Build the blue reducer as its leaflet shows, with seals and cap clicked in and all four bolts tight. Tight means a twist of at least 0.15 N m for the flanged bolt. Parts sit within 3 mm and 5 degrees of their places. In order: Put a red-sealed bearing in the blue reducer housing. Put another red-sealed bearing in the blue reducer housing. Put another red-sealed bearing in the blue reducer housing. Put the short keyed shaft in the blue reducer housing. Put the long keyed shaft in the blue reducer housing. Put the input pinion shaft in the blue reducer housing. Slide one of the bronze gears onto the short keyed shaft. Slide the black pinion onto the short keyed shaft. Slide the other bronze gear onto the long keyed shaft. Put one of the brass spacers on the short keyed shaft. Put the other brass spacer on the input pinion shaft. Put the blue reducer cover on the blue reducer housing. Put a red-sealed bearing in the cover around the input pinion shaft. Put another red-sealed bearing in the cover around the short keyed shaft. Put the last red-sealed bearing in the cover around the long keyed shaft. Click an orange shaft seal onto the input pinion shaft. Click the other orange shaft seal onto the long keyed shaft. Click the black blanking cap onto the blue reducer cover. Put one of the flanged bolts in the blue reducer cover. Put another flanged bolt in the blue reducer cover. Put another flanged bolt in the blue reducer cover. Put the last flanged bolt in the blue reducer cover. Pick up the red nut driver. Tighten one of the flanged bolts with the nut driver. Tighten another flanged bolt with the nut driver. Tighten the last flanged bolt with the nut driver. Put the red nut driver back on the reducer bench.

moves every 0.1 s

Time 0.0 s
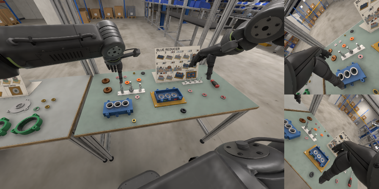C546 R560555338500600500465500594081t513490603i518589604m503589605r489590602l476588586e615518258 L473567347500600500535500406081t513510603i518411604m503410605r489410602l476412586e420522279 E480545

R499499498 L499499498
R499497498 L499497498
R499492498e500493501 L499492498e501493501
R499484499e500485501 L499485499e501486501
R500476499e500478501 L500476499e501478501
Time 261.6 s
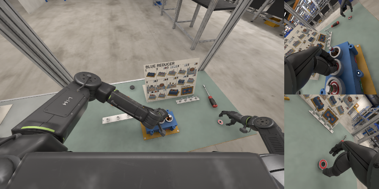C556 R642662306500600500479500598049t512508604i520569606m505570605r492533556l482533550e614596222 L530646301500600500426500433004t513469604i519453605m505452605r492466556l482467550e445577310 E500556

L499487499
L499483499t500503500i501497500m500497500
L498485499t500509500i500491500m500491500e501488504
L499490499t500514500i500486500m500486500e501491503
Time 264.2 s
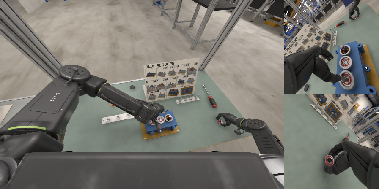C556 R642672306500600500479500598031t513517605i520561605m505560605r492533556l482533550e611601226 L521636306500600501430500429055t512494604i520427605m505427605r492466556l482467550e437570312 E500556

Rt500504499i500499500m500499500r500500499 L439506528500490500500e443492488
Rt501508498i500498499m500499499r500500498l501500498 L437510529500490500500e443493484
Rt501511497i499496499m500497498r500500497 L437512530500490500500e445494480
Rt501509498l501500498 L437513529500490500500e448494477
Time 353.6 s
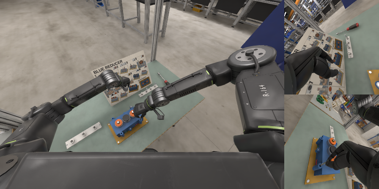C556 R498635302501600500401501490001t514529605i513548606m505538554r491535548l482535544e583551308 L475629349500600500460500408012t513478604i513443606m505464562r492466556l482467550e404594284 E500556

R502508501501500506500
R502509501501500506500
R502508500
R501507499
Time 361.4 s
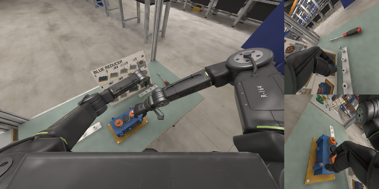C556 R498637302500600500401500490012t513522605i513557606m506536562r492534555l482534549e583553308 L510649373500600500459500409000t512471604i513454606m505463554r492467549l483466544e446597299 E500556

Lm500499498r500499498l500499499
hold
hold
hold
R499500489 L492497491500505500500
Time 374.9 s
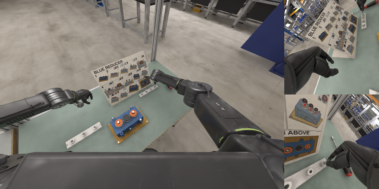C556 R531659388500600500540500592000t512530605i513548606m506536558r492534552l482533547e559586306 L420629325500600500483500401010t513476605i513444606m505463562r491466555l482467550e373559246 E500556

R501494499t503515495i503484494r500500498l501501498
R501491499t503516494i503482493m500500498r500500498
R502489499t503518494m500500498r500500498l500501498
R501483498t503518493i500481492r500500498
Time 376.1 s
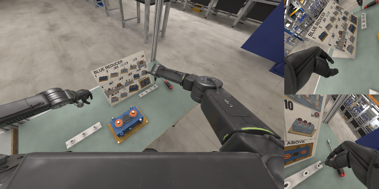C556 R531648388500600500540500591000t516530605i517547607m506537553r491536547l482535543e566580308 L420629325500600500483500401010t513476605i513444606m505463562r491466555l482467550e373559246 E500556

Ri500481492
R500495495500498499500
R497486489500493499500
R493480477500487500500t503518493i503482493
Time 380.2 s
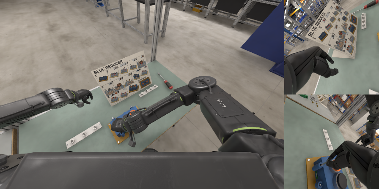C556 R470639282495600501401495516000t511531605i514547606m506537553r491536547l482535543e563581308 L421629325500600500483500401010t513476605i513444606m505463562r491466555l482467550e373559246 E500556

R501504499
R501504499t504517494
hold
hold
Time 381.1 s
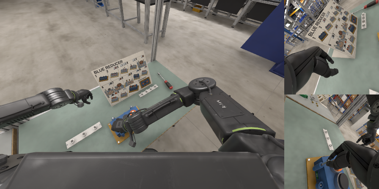C556 R470640282495600500401495516000t512531605i514547606m506537553r491536547l482535543e563582308 L421630325500600500483500401010t513476605i513444606m505463562r491466555l482467550e373559246 E500556

R501519499
R501521499
R501516499
R501511499
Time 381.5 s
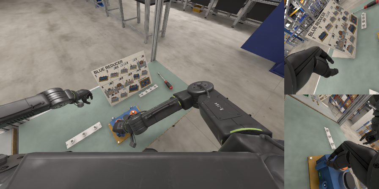C556 R470647282495600500401495516000t512530605i514547606m506537553r491536547l482535543e563586306 L421629325500600500483500401010t513476605i513444606m505463562r491466555l482467550e373559246 E500556

R501507499t504518493
R501505499
R501504499
hold
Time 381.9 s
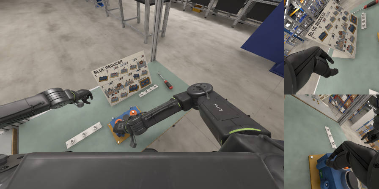C556 R470649282495600500401495516000t513530605i514546606m506537553r491536547l482535543e563587305 L420629325500600500483500401010t513476605i513444606m505463562r491466555l482467550e373559247 E500556

hold
R501501499500501500500t502514495i502487495
Rt501505499i501495499
Rt500499500i500501500
R501499499
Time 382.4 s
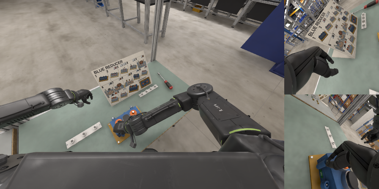C556 R470649282495600500401495516001t513528605i514547607m506537553r491536547l482535543e564588305 L420630325500600500483500401010t513476605i513444606m505463562r491466555l482467550e373559247 E500556

R503492499t500499500i500501500
R507484499t501499500i500503500e504487506
R521483499500499499500t501496499i499509500
R536489499t500492499i498515499m500499504r500498502l500500501
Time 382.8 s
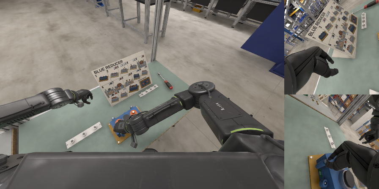C556 R472645282495600501401495516004t513526605i514548607m506537553r491536547l482535543e566585306 L421629325500600500483500401010t513476605i513444606m505463562r491466555l482467550e373559246 E500556

R551497499t500488499i499516498m500499506r500498505l501498505
R561503499500500499500t500485500i500515498m500499507l500499503
R566506499t500488500i500513499l501499505e562484482
R568508499500500498500i500508500m500500503r501500502
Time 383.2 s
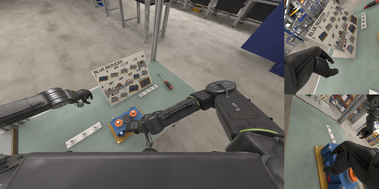C556 R490645282496600501401496516028t513511605i513567605m506536560r491534552l482533547e583581303 L421629325500600500483500401010t513476605i513444606m505463562r491466555l482467550e373559246 E500556

R568508499i500503500l501499502
R568508499499500498500r500500502l500500501
R569508498499500498500l500500501
R569508499r500500502e556475455
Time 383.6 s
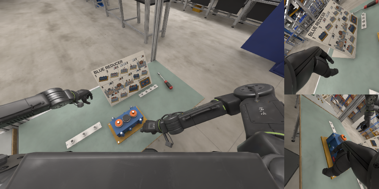C556 R512648283497600501401497516033t513508604i513571605m506536562r492534554l482533550e603574292 L420630325500600500483500401010t513476605i513444606m505463562r491466555l482467550e373559246 E500556

R569508499500500498500e553477448
R567508499e547478445
R561508499500500498500m499500501e537479450
R552507500e529480457
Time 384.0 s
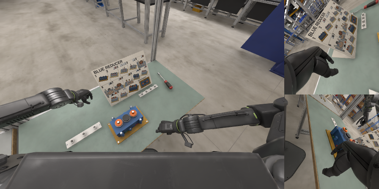C556 R533650282499600501401499516033t513508604i513570605m505536562r492534555l482533550e619566275 L420629325500600500483500401010t513476605i513444606m505463562r491466555l482467550e372559247 E500556

R539505500e517487469
R527503500e511490479
R516502500
hold
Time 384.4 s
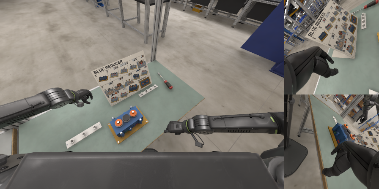C556 R544652283499600500401499516033t513508604i513570605m505536563r492534555l482533550e624562267 L420629325500600500483500401010t513476605i513444606m505463562r491466555l482467550e372559247 E500556

hold
hold
hold
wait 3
R499500499
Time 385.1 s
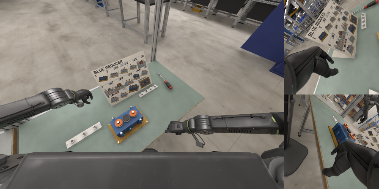C556 R545652283500600500401500516033t513508604i513570605m505536563r492534555l482533550e624562266 L420630325500600500483500401010t513476605i513444606m505463562r491466555l482467550e372560247 E500556

hold
R500500499
hold
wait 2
R500500499 B500497504
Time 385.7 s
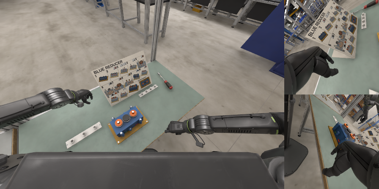C556 R545652283500600500401500516033t513508604i513570605m505536563r492534555l482533550e624562266 L420630325500600500483500401010t513476605i513444606m505463562r491466555l482467550e372560247 E500556

B499493511
B498488520
R502500499500500500500 B497483528
B497477536
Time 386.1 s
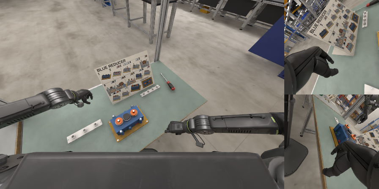C556 R545652283500600500401500516033t513508604i513570605m505536563r492534555l482533550e625563266 L421630325500600500483500401010t513476605i513444606m505463562r491466555l482467550e373560246 E500556

B497472543
B497468550
B496465557
B496461563
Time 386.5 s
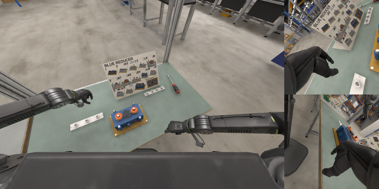C556 R545652283500600500401500516033t513508604i513570605m505536563r492534555l482533550e623562264 L420630325500600500483500401010t513476605i513444606m505463562r491466555l482467550e371560250 E500556

B496457568
B496454573
B496452577
B496450580
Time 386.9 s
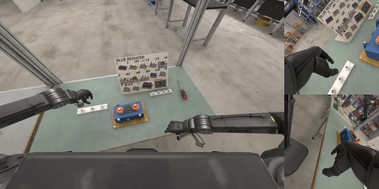C556 R545652283500600500401500516033t513508604i513570605m505536563r492534555l482533550e623563264 L420630326500600500483500401010t513476605i513444606m505463562r491466555l482467550e371560251 E500556

B495448582
B495447584
B496447585
B496447584
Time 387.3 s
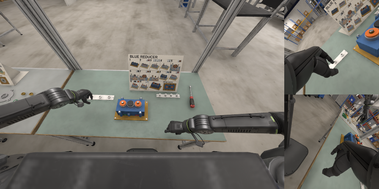C556 R545652283500600500401500516033t513508604i513570605m505536563r492534555l482533550e623563264 L420629326500600500483500401010t513476605i513444606m505463562r491466555l482467550e371560252 E500556

B496447583
B496448582
B496450580
B495452576
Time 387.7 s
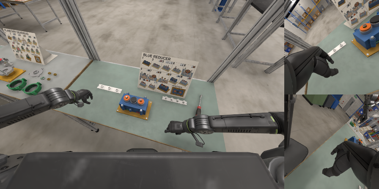C556 R545652283500600500401500516033t513508604i513570605m505536563r492534555l482533550e623563264 L420629326500600500483500401010t513476605i513444606m505463562r491466555l482467550e370560251 E500556

B496455571
B496458567
B496462562
B496465555
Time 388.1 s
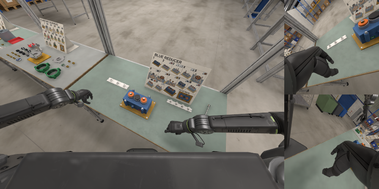C556 R545652283500600500401500516033t513508604i513570605m505536563r492534555l482533550e624562267 L420629326500600500483500401010t513476605i513444606m505463562r491466555l482467550e372560247 E500556

B497469548
B497474542
B497479534
B498484526
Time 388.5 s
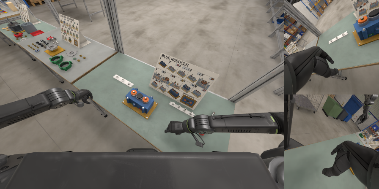C556 R544652283500600500401500516033t513508604i513570605m505536563r492534555l482533550e623562266 L420629325500600500483500401010t513476605i513444606m505463562r491466555l482467550e371560248 E500556

B499489518
B499494510
hold
hold
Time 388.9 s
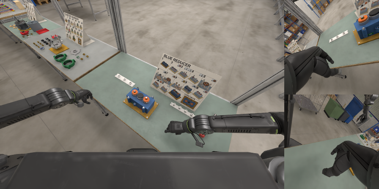C556 R545652283500600500401500516033t513508604i513570605m505536563r492534555l482533550e624562267 L420629325500600500483500401010t513476605i513444606m505463562r491466555l482467550e372560247 E500556

hold
hold
hold
hold
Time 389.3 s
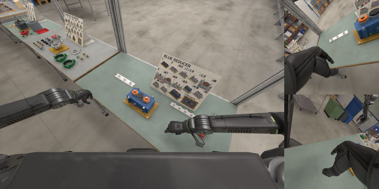C556 R545652283500600500401500516033t513508604i513570605m505536563r492534555l482533550e624563267 L420630325500600500483500401010t513476605i513444606m505463562r491466555l482467550e372560247 E500556

Rt500498500i501503500m500500503
Rt500493501i503509501m500504519
Rt500486500i505515500m499523536
Rt500485498i505514498m499544536
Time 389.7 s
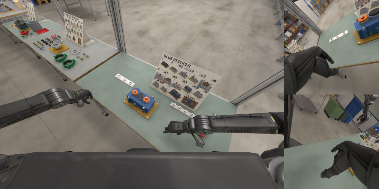C556 R545652283500600500401500516056t513497605i517584606m503548593r492534555l482533550e624563267 L420630325500600500483500401010t513476605i513444606m505463562r491466555l482467550e372560247 E500556

Rt500489498i504508498m500543521
Rm502531506
Rm502515500
hold
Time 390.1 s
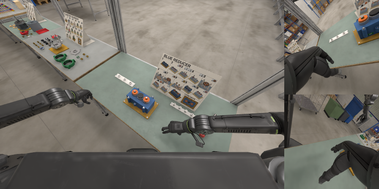C556 R545652283500600500401500516081t513489603i519586605m505588605r492534555l482533550e624563267 L420630325500600500483500401010t513476605i513444606m505463562r491466555l482467550e372560247 E500556

R502500499500501500500t500503501i501499500m500497500
R512499500500504500500t500508501i501494500m500490500e506498485
R526499500500508500500t500511501i500491500m500488500e512495467
R544499501500514500500t500512500i500493499m500489500e516491448
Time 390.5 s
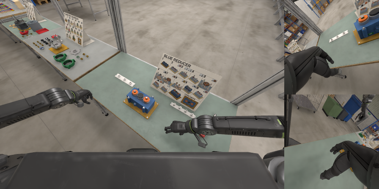C556 R550652283500600500402500521066t513499605i520577606m505578605r492534555l482533550e626562262 L420630325500600500483500401010t513476605i513444606m505463562r491466555l482467550e373560246 E500556

R557499502500518500500t500511500i500492499m500495500e515489435
R566500502500521500500t500505500i500497500m500495500
R569499503500521500500i500501500m500499500
R570499503500522500500t500506500i500499500m500497500e503483447
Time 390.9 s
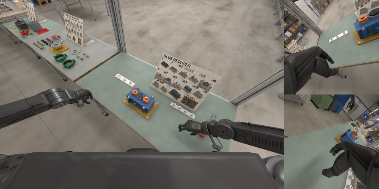C556 R567652284500600500408500540054t513506605i520573606m505573605r492534555l482533550e630558241 L420629325500600500483500401010t513476605i513444606m505463562r491466555l482467550e372560247 E500556

R570499504500522500500t500502500i500499500e500484456
R570499504501522499500t500503500i500499500e499487462
R569500503501521499500t500499500i500498500
R561503502501519499500
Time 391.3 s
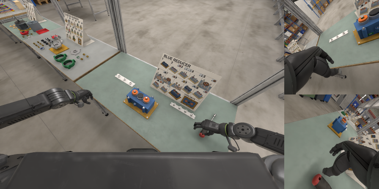C556 R593652286500600500422500563050t513509605i520571606m505571605r492534555l482533550e630554228 L420630325500600500483500401010t513476605i513444606m505463562r491466555l482467550e372560247 E500556

R551507502500517500500
R533511501500512500500
R517513500
R506510500
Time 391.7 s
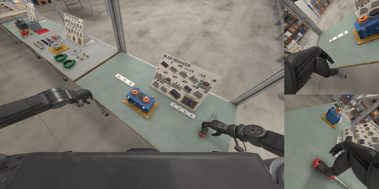C556 R603655287499600500431500572050t513508605i520570606m505571605r492534555l482533550e629555224 L420629326500600500483500401010t513476605i513444606m505463562r491466555l482467550e372560247 E500556

R501506499500501499500
R500503499
hold
R500500499
hold
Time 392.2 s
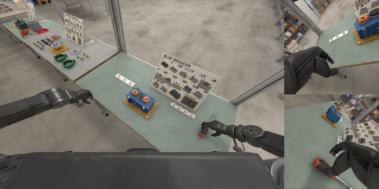C556 R604656287500600500432500573050t513508605i520570606m505571605r492534555l482533550e629556225 L420629326500600500483500401010t513476605i513444606m505463562r491466555l482467550e372560247 E500556

hold
hold
hold
R499499499
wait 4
Re498506493
Re497510489
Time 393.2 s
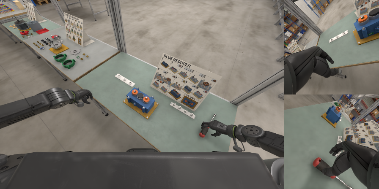C556 R603656286500600500432500573050t513508605i520570606m505571605r492534555l482533550e629556224 L420629326500600500483500401010t513476605i513444606m505463562r491466555l482467550e372560247 E500556

Re496513485
Re495514483
hold
hold
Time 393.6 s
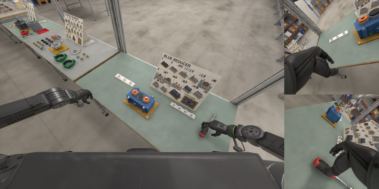C556 R603656287500600500432500573050t513508605i520570606m505571605r492534555l482533550e628560220 L420629326500600500483500401010t513476605i513444606m505463562r491466555l482467550e372560247 E500556

hold
hold
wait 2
R500499500
R502497501500499499500
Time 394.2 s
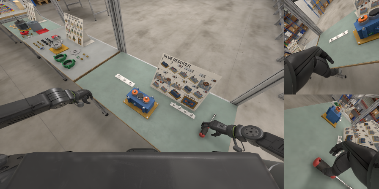C556 R603656287500600500432500573050t513508605i520570606m505571605r492534555l482533550e628561219 L420630326500600500483500401010t513476605i513444606m505463562r491466555l482467550e372560247 E500556

R504495503500497498500
R506493505500495496500e503491508
R506492507500494495500e504489512
R506490510500492495500e505486517
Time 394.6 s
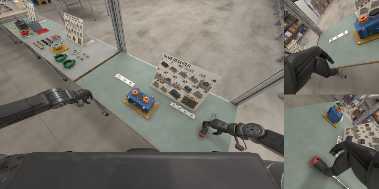C556 R605654288504600500429503570050t513508605i520570606m505571605r492534555l482533550e628559221 L420630326500600500483500401010t513476605i513444606m505463562r491466555l482467550e372560247 E500556

R504489513500491494500e505487519
R501488517499489494500e505488522
R495489520499487494500e505490526
R489490522499485495500e503493530 Le499499500
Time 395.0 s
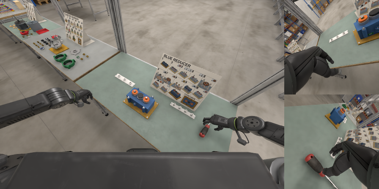C556 R606651293510599500421508561050t513508605i520570606m505571605r492534555l482533550e630555228 L420629326500600500483500401010t513476605i513444606m505463562r491466555l482467550e372560247 E500556

R482492524500484496500e504497533
R473494525500484498500e502502534
R465497525501484500500
R458500523501484503500
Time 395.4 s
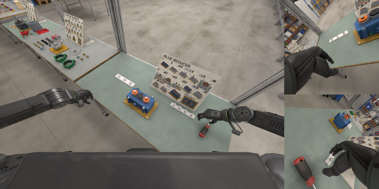C556 R599649302513599502412511546050t513508605i520570606m505571605r492534555l482533550e630555239 L420630326500600500483500401010t513476605i513444606m505463562r491466555l482467550e372560247 E500556

R452502521501485505500e496517533
R448504518501487507500e495521530
R446505514501489509500e494525525
R447505509502492511500e492543507
